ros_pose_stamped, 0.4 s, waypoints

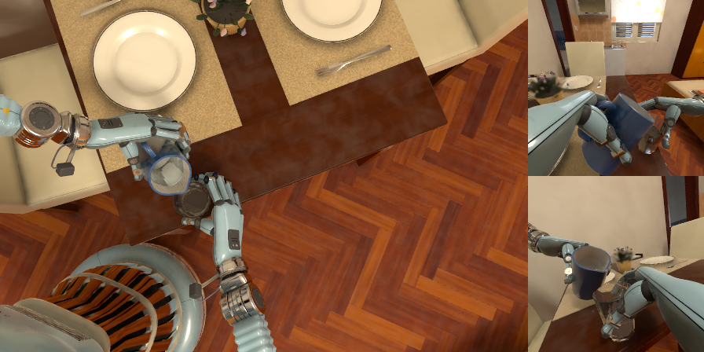R 414 -130 60, -6 79 -61, 98 17 12, 68, tips 16 46 130, 25 131 128, 7 129 127, -11 126 122, -28 129 106. L 458 -42 122, -45 -40 -80, -78 62 13, 85, tips 15 -41 130, 25 -143 128, 6 -144 128, -12 -142 122, -28 -142 106. Camera 399 -297 1148, 12 5 -99, 40 -92 0
right_pose: {position: {x: 0.4141, y: -0.1299, z: 0.0603}, orientation: {x: -0.557, y: -0.704, z: -0.325, w: 0.299}}
right_gripper: {position: 0.0676}
right_thumb: {thumb_x: 0.0159, thumb_y: 0.0462, thumb_z: 0.1296}
right_index: {index_x: 0.0251, index_y: 0.1313, index_z: 0.1277}
right_middle: {middle_x: 0.0067, middle_y: 0.1294, middle_z: 0.1275}
right_ring: {ring_x: -0.0115, ring_y: 0.1263, ring_z: 0.1222}
right_little: {little_x: -0.0277, little_y: 0.1286, little_z: 0.1061}
left_pose: {position: {x: 0.4575, y: -0.0424, z: 0.1220}, orientation: {x: 0.431, y: -0.845, z: 0.080, w: 0.308}}
left_gripper: {position: 0.0853}
left_thumb: {thumb_x: 0.0153, thumb_y: -0.0413, thumb_z: 0.1301}
left_index: {index_x: 0.0248, index_y: -0.1425, index_z: 0.1278}
left_middle: {middle_x: 0.0059, middle_y: -0.1436, middle_z: 0.1278}
left_ring: {ring_x: -0.0116, ring_y: -0.1422, ring_z: 0.1223}
left_little: {little_x: -0.0277, little_y: -0.1417, little_z: 0.1062}

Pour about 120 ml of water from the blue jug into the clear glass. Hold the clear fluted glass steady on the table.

right_pose: {position: {x: 0.4142, y: -0.1295, z: 0.0603}, orientation: {x: -0.557, y: -0.704, z: -0.323, w: 0.299}}
right_gripper: {position: 0.0526}
right_thumb: {thumb_x: 0.0167, thumb_y: 0.0567, thumb_z: 0.1297}
right_index: {index_x: 0.0237, index_y: 0.1150, index_z: 0.1271}
right_middle: {middle_x: 0.0065, middle_y: 0.1221, middle_z: 0.1266}
right_ring: {ring_x: -0.0115, ring_y: 0.1259, ring_z: 0.1223}
right_little: {little_x: -0.0277, little_y: 0.1289, little_z: 0.1062}
left_pose: {position: {x: 0.4731, y: -0.0294, z: 0.1126}, orientation: {x: 0.406, y: -0.801, z: 0.169, w: 0.407}}
left_gripper: {position: 0.0707}
left_thumb: {thumb_x: 0.0158, thumb_y: -0.0558, thumb_z: 0.1305}
left_index: {index_x: 0.0237, index_y: -0.1262, index_z: 0.1299}
left_middle: {middle_x: 0.0060, middle_y: -0.1344, middle_z: 0.1281}
left_ring: {ring_x: -0.0112, ring_y: -0.1375, ring_z: 0.1226}
